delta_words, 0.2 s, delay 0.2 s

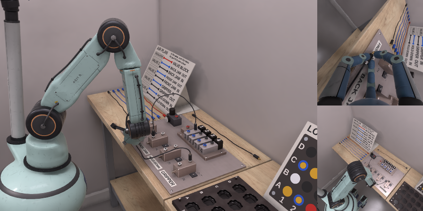R -133 737 1190, -19 63 75, 74 -41 54, 14, tips 0 -9 146, 16 10 146, -13 12 149. Camera 755, -1 44 90, 100 2 0

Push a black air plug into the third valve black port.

R right 0 tipaway 0 close 14t500503500i500500500m503493498
